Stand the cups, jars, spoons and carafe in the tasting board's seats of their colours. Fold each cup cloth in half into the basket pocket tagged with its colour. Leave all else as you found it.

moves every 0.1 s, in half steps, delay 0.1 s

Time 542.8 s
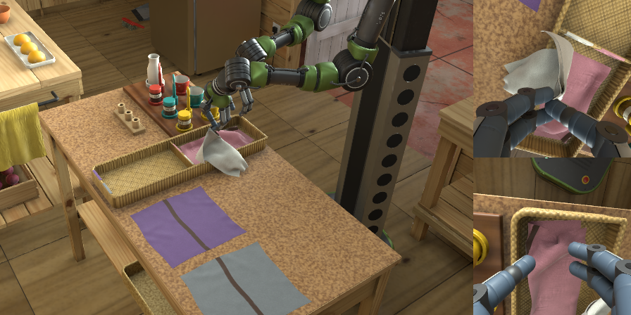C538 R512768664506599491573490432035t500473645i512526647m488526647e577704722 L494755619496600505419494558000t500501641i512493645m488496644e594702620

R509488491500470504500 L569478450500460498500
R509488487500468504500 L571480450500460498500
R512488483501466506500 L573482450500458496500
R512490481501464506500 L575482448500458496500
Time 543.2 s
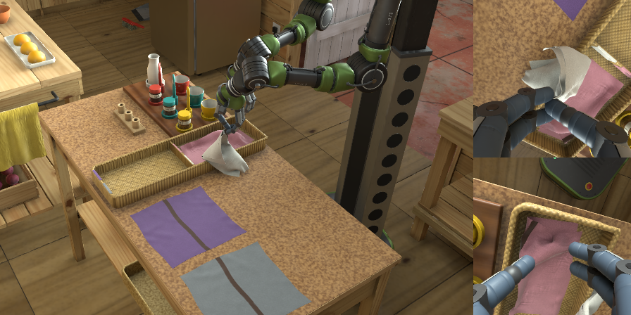C538 R513766662505600492584491446036t500473645i512526647m488526647e579704723 L504752611496600505408495539000t500501641i512493645m488496644e605704621

R514492481501464506500 L575488448500458498500
R514494481500464504500 L575492450500458498500
R514496477500462504500 L573498452500460498500
R512498473498462502500 L569504452498460496500t500489494
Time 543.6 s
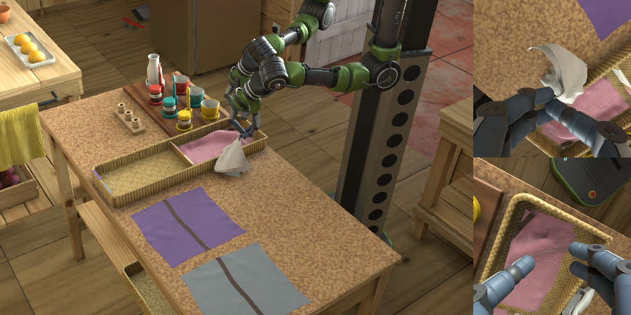C538 R515765659504600494593494464036t500473645i512526647m488526647e580704725 L516750602497600505401496516000t500501641i512493645m488496644e616704624

R513500469498462502500 L569514452498460496500
R513500465498462502500 L565522452496460496500
R516500461498462504500 L565526452494460495500
R516498457498462504500 L563528451494462495500t500504505i500500503m500499503
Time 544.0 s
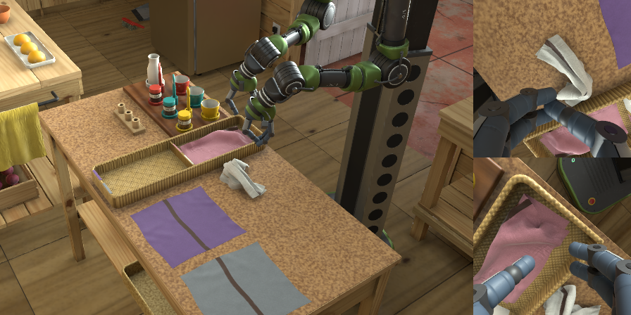C538 R516765654504600494599495484036t500473645i512526647m488526647e581704725 L527753594498600503400498494000t500501641i512496644m488496644e623703627

R518498455498462502500 L563530451494464495500t500505505
R518498451498464502500 L561532451496466498500t500505504i500499502m500498502
R519500449498464502500 L559536449496468498500t500494497i500506497m500507497
R521502446498464504500 L557536447498470498500t500489494i500510495m500510495
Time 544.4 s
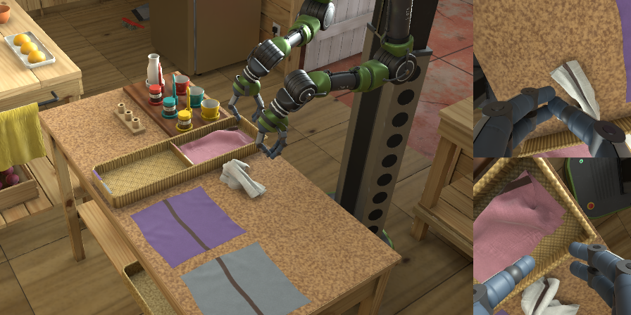C538 R519765646504600494600496505036t500473645i512526647m488526647e580704723 L536757586499600501403499474000t500504645i512495647m488494647e628702631

R525502440500464504500 L555538447498472498500t500483490i500515492m500515492
R528502434502466504500 L557540447498474500500t500483490i500515492m500515492
R531506428504466504500 L555542449498476500500
R531508426504468504500 L553542449498478500500i500514493m500514493
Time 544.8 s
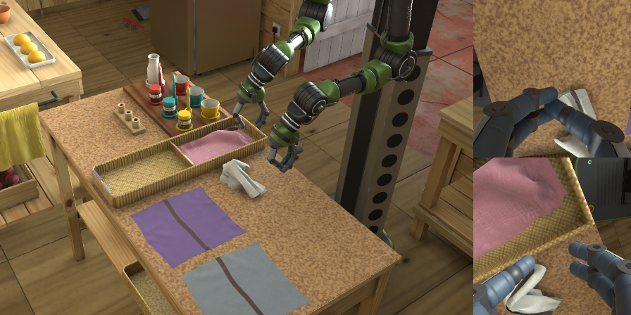C538 R522766636503600496597498524036t500473645i512526647m488526647e578704720 L545764577500600500408500460000t500500643i512497645m488497645e630702635

R531510426502470504500 L550540452498480500500
R531510428502474504500 L546536452498484500500
R528510430502478502500 L542532454498486500500
R528512432502480502500 L540528455500490500500
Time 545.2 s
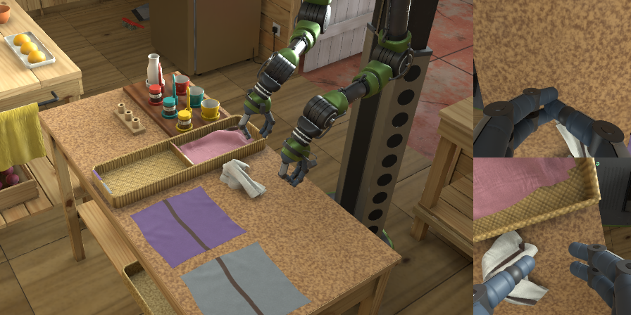C538 R526767624501600498592500540036t500473645i512526647m488526647e576702712 L552770568500600500413500450000t500500643i512498645m488497645e628702638

R528512430500482502500 L538524457500490500500
R528516432500484502500 L536522457500492500500
R530516434500486500500 L532520461498492500500
R527516440500488500500 L529518464
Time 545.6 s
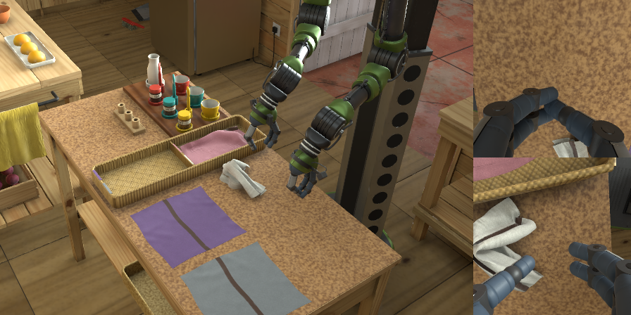C538 R530770613500600499587500549036t500473645i512526647m488526647e574700703 L558775561499600501416500446000t500500643i512498645m488497645e625702638

R525514446500490500500 L525516470498494500500
R520510458500492500500 L520514476
R515506471 L514510483
hold
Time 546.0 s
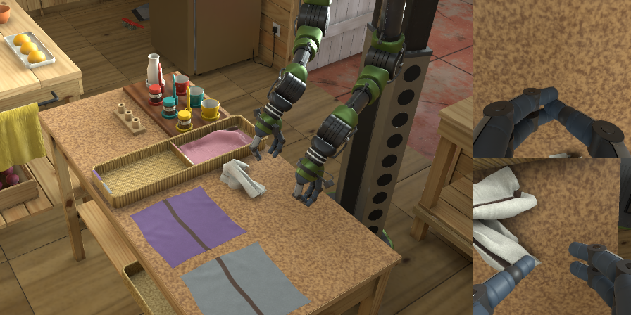C538 R534772604500600500585500553036t500473645i512526647m488526647e573697695 L561778556499600500418499443000t500500643i512498645m488497645e622703637

hold
hold
hold
R501498506498508504500
R501496510495516506500 L502498502
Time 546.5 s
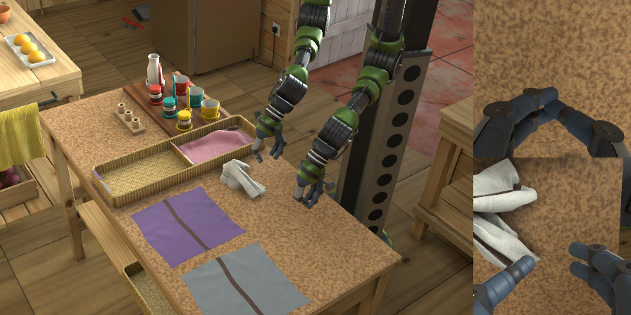C538 R535772603500600500584500554036t500473645i512526647m488526647e573696693 L562778555500600500418499443000t500500643i512498645m488497645e621703636

R503494514493526507500
R505492516491532507500
R504492518489536507500
R504492522487540507500
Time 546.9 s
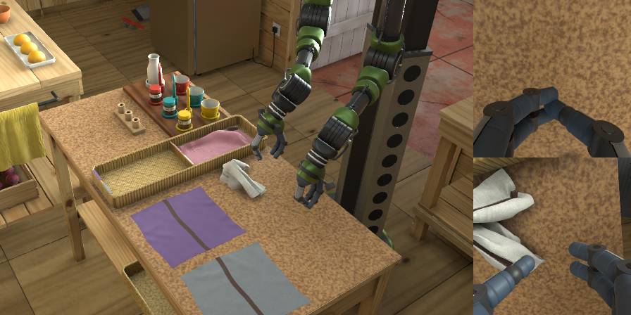C538 R535772605496600496591505541036t500473645i512526647m488526647e574697695 L562778555500600500418499443000t500500643i512498645m488497645e621703637

R504492524485542507500
R504490522485544509500
R504492522485544507500
R502492522485544507500
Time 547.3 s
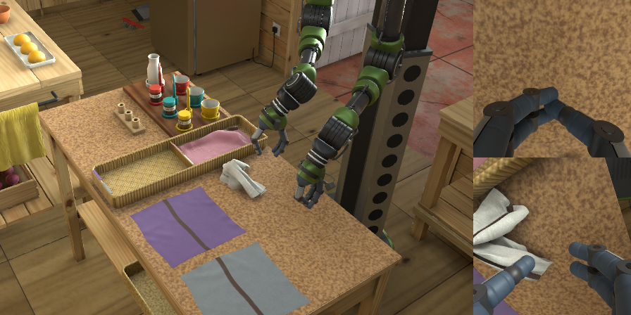C538 R535771608491599490598511519036t500473645i512526647m488526647e576699699 L562778555500600500418499443000t500500643i512498645m488497645e621703637

R500494522485544507500
R500496522486544505500
R500498520484542505500
R500500520484542505500
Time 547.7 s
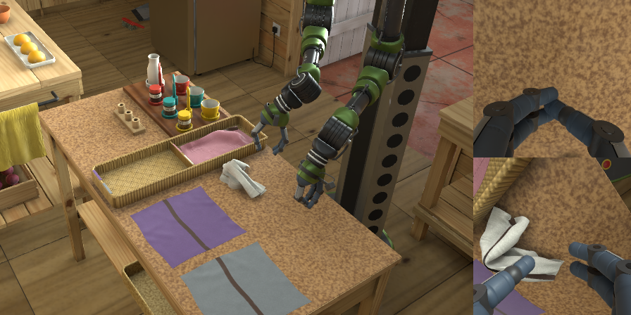C538 R535770611485598485599515494036t500473645i512526647m488526647e578700701 L562778555500600500418499443000t500500643i512498645m488497645e621703636

R498500522482542504500
R496502522482544502500
R496504522480546502500
R496504522480546502500t500499500i500501500m500501500
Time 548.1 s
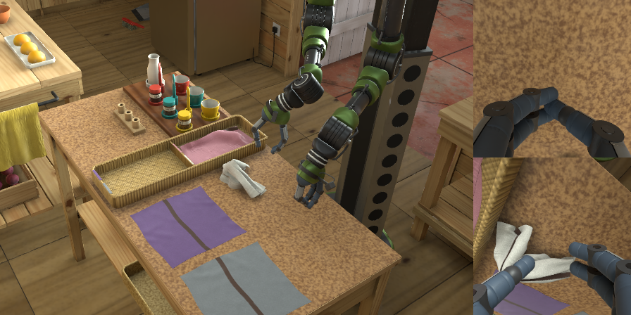C538 R534770614478595479594515469036t500473645i512526647m488526647e579700702 L562778555500600500418499443000t500500643i512498645m488497645e621703636

R496506524478544502500
R496506524478544500500t500499500
R496506524478542500500i500501500m500501500
R496504520480540500500t500499500
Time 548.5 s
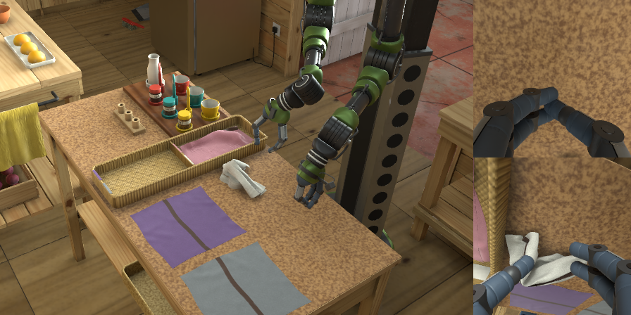C538 R533771617472592474583510446038t500472646i512527647m488527647e579701704 L562778555500600500418499443000t500500643i512498645m488497645e621703636

R494504520480536498500
R494504518482532498500
R495504516484528499500
R497502514486524499500
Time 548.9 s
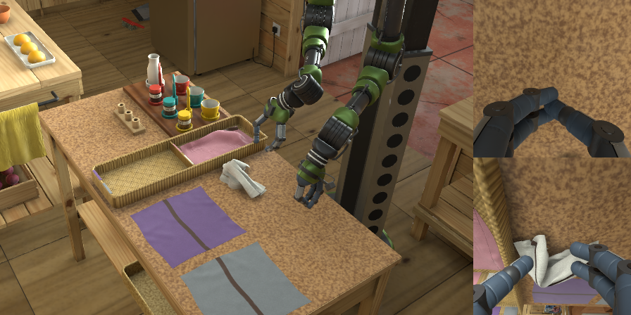C538 R532772619467590470571503429039t500471646i512527647m488527647e579701705 L562778555500600500418499443000t500500643i512498645m488497645e621703636

R497500510490516499500
R499500508
hold
hold
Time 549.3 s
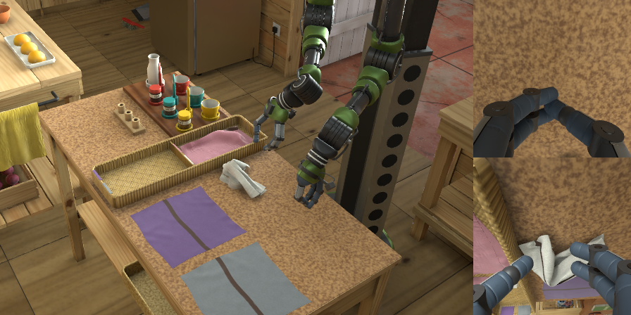C538 R532772621464588469564499423039t500471646i512527647m488527647e579701706 L562778555500600500418499443000t500500643i512498645m488497645e621703636

hold
R494504495500500504500
R489508491499500508500t500501500i500499500m500499500
R479514486497500512500
R475518486497498516500
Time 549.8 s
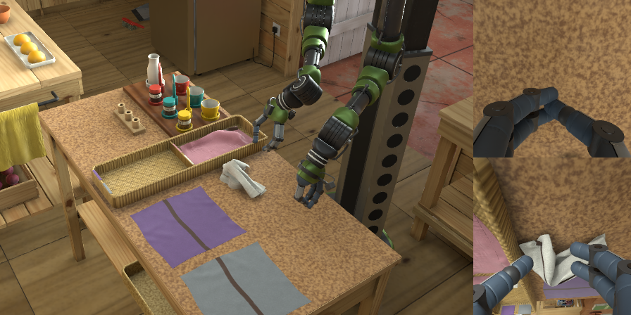C538 R531773620463588469564500423039t500471646i512527647m488527647e579701706 L562778555500600500418499443000t500500643i512498645m488497645e621703636

R469522485497498516500t500501500
R469522483497498516500
R469524483497500514500
R472522481497498514500
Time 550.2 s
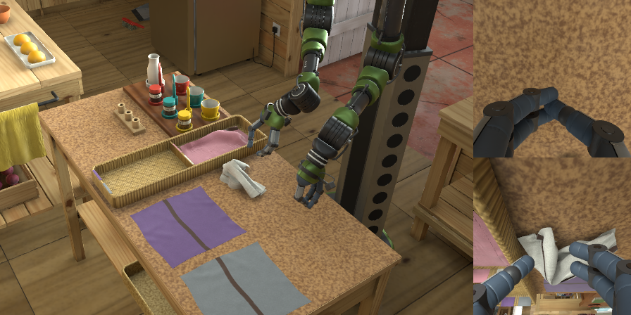C538 R526776617456584467565504424037t500472645i512527647m488527647e578700701 L562778555500600500418499443000t500500643i512498645m488497645e621703636

R475522484
R479520486497498508500
R479522488
R481522488
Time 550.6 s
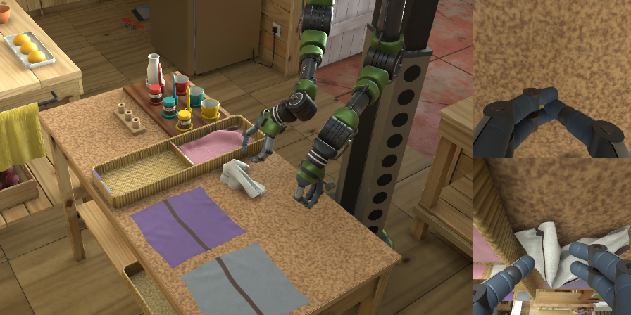C538 R521780614452581466565507424037t500472645i512527647m488527647e576698695 L562778555500600500418499443000t500500643i512498645m488497645e621703636

R481522488500500504500
R481522488
R483522490
R487520491498498502500
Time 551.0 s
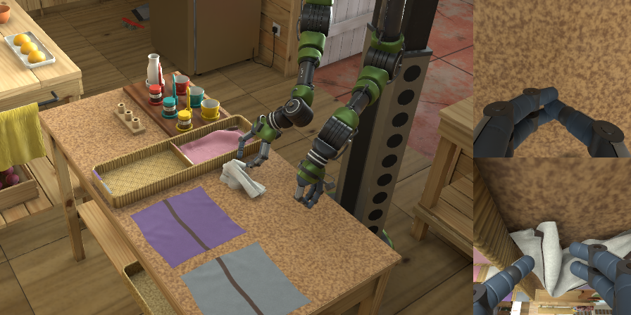C538 R518784612450579466565508424037t500472645i512527647m488527647e574695689 L562778555500600500418499443000t500500643i512498645m488497645e621703636

R489516493
R492512495
R494508497
hold
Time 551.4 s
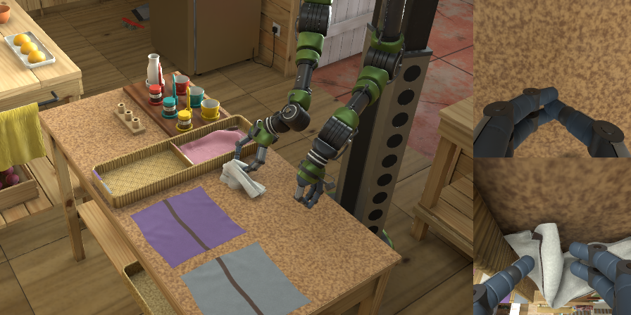C538 R516787610450579465565508425037t500472645i512527647m488527647e572691683 L562778555500600500418499443000t500500643i512498645m488497645e621703637

hold
Rt500504500i500496500m500495500
Rt500505500i500495500
Rt500505500i500495500m500495500
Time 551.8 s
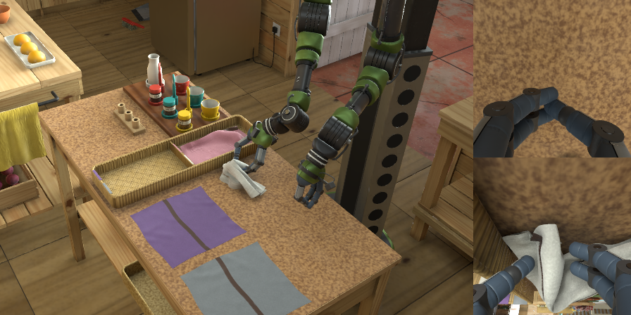C538 R515788610450579464565508425035t500473645i512526647m488526647e571690681 L562778555500600500418499443000t500500643i512498645m488497645e621703637

Rt500503499i500498499m500498499
Rt500509497i500493498m500493498
Rt500503499i500498499m500497499
Rt500508498i500494499m500494499
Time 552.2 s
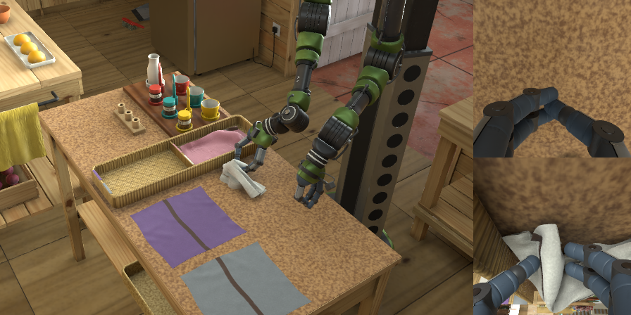C538 R515788610450579464565508425024t500479644i512521646m488520646e571690681 L562778555500600500418499443000t500500643i512498645m488497645e621703637

Rt500509497i500492498m500492498
Rt500511496i500491497m500491497
Rt500514494i500488496m500488496
Rt500511496i500490497m500490497
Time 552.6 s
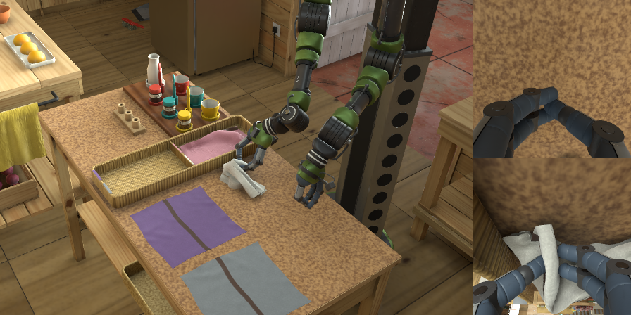C538 R515788610450579464565508425005t500490641i512512644m488512644e571690681 L562778555500600500418499443000t500500643i512498645m488497645e621703637

Rt500509497i500492498m500492498
Ri500493498m500492498
Rt500508497i500492498m500491497
Rt500509496i500491497
Rm500490497
Rt500510495i500491496m500490496
hold
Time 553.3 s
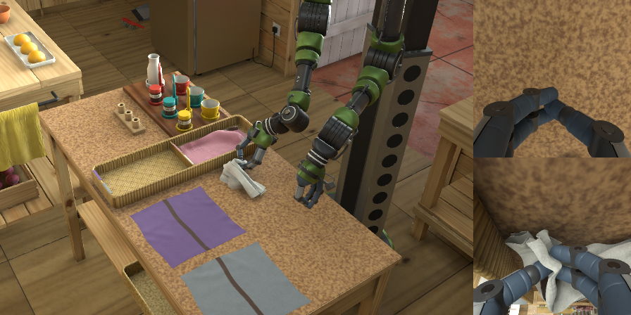C538 R515788610450579464565508425000t500495641i512507644m488507644e571690681 L562778555500600500418499443000t500500643i512498645m488497645e621703637

Rt500511495i500491496
hold
R502492502 L502496502502500502500t500487493i500512494m500512494
R500482502i500490496m500489496 L500492502503500506500t500496497i500505497m500505497
R502470500502500500500 L500486502507500511500t500508501i500494500m500494500
R502460500502500498500m500489495 L498482502511500515500t500515502i500488501m500488501
R502452498t500512495i500489496m500489495 L498478502512500519500t500511502i500491501m500491501
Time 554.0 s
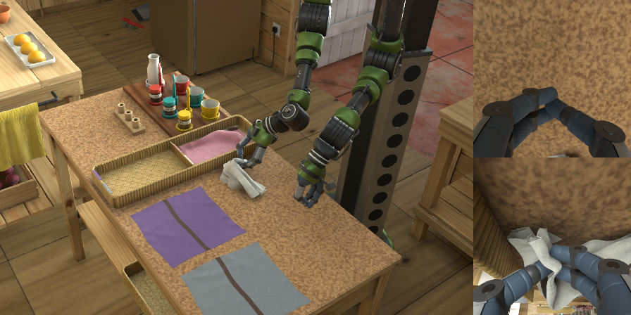C538 R515786610450579465565508425000t500495641i512507644m488507645e572692684 L562777555497600502418498443000t500503643i512496645m488496645e621703637

R504446498502500496500 L498476502512500521500t500514502i500487501m500487501
R504442496t500512494i500489495 L498474502512500523500t500507501i500493501m500493501
R506440497t500513494m500488495 L498474502512500523500t500510501i500490501m500490501
R506438499502500498500m500487494 L496474502514500523500i500494500
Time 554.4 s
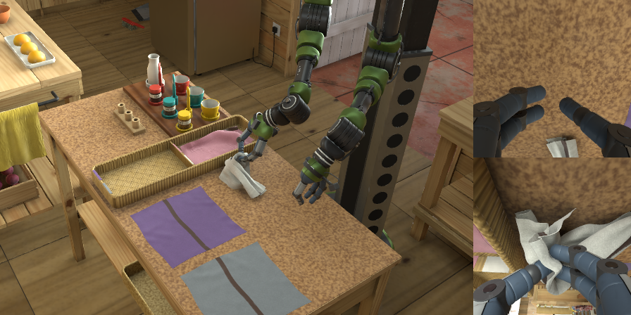C538 R515778609451580466566508425000t500495642i512507645m488507645e573695690 L561774555486599508418494443018t500518645i512483646m488483646e619703637

R506436499 L496474502514500523500t500507500i500493500m500493500
R506434497502498500500t500513493i500488494 L494474503514500523500t500505500i500495500m500495500
R506434497502496500500 L493474505514500523500t500506500i500494500m500494500
R507432495502494500500 L491474507514500523500t500506500i500494500m500494500
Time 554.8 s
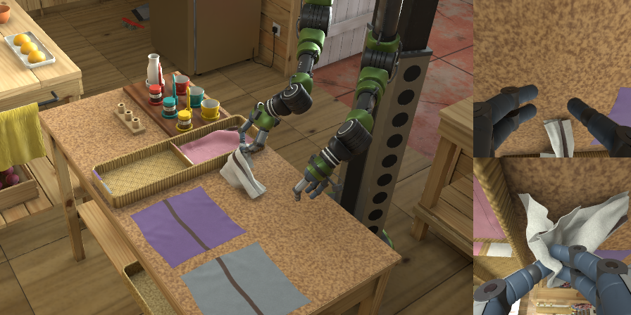C538 R516768608452581466566508425000t500496642i512507645m488507645e575697694 L560770555474595516420488442033t500526646i512476647m488476647e618703637

R507432493504492502500 L491474507514500523500t500505500i500494500m500495500
R509430493504490502500 L491474509514500523500t500505500i500494500m500494500
R509430491504488502500 L489472511514500525500
R509428491504488502500 L489472513514500525500t500504500i500496500m500496500
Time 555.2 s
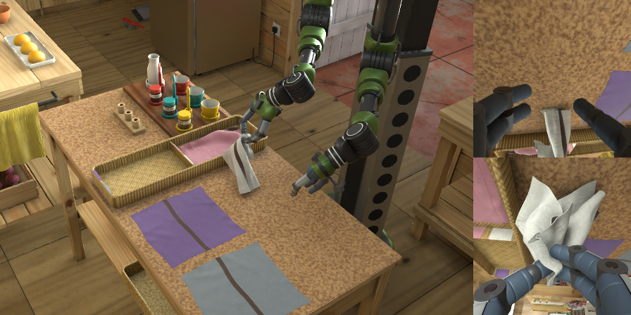C538 R517757607453581466569510428000t500496642i512507645m488507645e576698696 L558766556462590523421482441046t500532646i512469647m488469647e616703636

R507430493504488502500 L487472513516500526500
R506430497504488504500 L487474513516500524500i500498500m500498500
R504432496504490504500 L487474513514500521500
R504432496504490504500 L489476513514500521500t500501500i500499500
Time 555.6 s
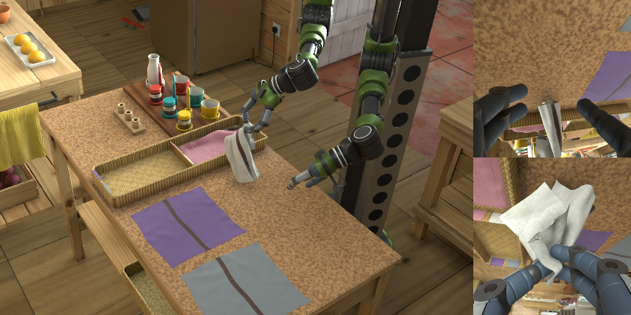C538 R518746605454582465573512433000t500496642i512507645m488507645e576698697 L555762558450581531424477439053t500536646i512466647m488466647e615703635

R504432496504490502500 L491474513514500521500
R506432497504490502500 L491474515514502521500
R506432499504490502500 L489474515514502521500
R508432499502490504500 L489476515516502522500
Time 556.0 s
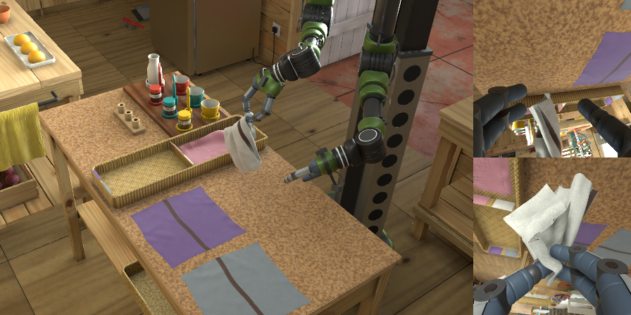C538 R519736604455582464577515438000t500496642i512507645m488507645e576699698 L553758560442572537427473437054t500536646i512465647m488465647e615703634

R510432501502488504500 L489476515516500522500
R512434501502488504500 L489476515516500520500
R512434503502488502500 L490476517514502519500
R512438503502490502500 L490478517514502519500
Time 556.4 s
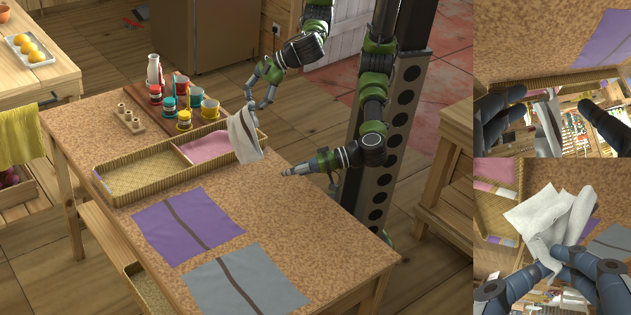C538 R520725604456581462580517443000t500496642i512507645m488507645e577699698 L551754563434562543430471435054t500536646i512465647m488465647e614704633

R510442505502490502500 L490478517513502517500
R508448505502492502500 L491482515511500515500
R507454507502494502500 L491486513509500513500
R505464507500494502500 L493490511507500511500
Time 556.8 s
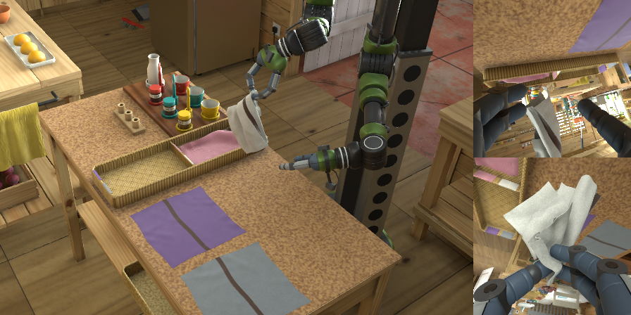C538 R522716604457582461583519448000t500496642i512507645m488507645e577699698 L549750565429552548432469433054t500536646i512465647m488465647e614704632

R506478505
hold
R502496502500500500500
hold
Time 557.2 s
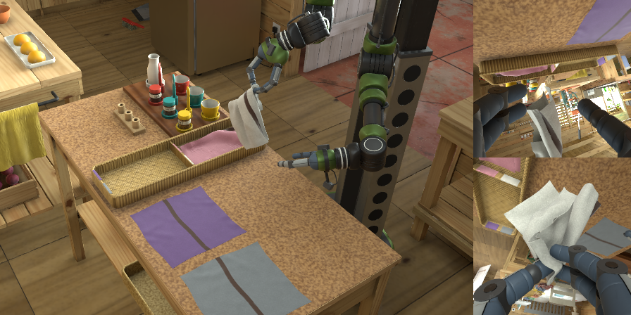C538 R522711604458581460584519450000t500496642i512507645m488507645e577699698 L548749566427547550434469432054t500536646i512465647m488465647e614704632

L502498502
hold
hold
hold
